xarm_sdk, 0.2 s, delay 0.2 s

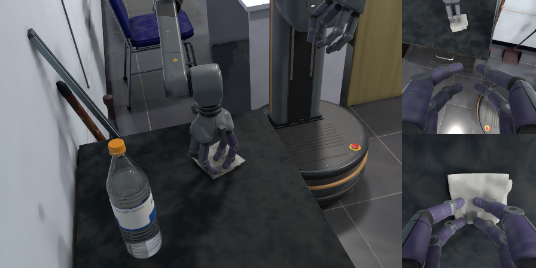R 613 -544 22, 0 0 -100, -36 93 0, 14, tips 22 -17 176, 22 16 176, -22 17 176, -22 -16 176. L 446 -173 240, 12 -57 -81, -98 -20 0, 23, tips 22 21 176, 22 -21 176, -22 -21 176, -22 21 176. Camera 1479 -692 817, -78 11 -62, 21 97 -10
right.set_servo_cartesian([613.4, -543.9, 21.9, 179.8, 0.2, -158.9])
right.set_gripper_position(77)
right.move_thumb(22.0, -16.7, 175.8)
right.move_index(22.1, 16.2, 175.7)
right.move_middle(-22.1, 16.7, 175.9)
right.move_ring(-22.1, -16.5, 175.8)
left.set_servo_cartesian([446.1, -172.9, 239.6, -179.8, -35.4, -78.7])
left.set_gripper_position(127)
left.move_thumb(22.1, 21.0, 175.6)
left.move_index(22.1, -20.8, 175.6)
left.move_middle(-22.1, -20.9, 175.9)
left.move_ring(-22.1, 20.6, 176.1)

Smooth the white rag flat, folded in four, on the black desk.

right.set_servo_cartesian([613.3, -538.1, 20.5, 179.8, 0.0, -158.9])
right.set_gripper_position(80)
right.move_thumb(22.0, -16.9, 175.9)
right.move_index(22.1, 16.6, 175.8)
right.move_middle(-22.1, 16.9, 175.6)
right.move_ring(-22.1, -18.7, 176.7)
left.set_servo_cartesian([446.3, -173.1, 239.5, -179.8, -35.5, -78.7])
left.move_index(22.1, -20.9, 175.5)
left.move_middle(-22.1, -20.9, 176.0)
left.move_ring(-22.1, 20.5, 176.2)
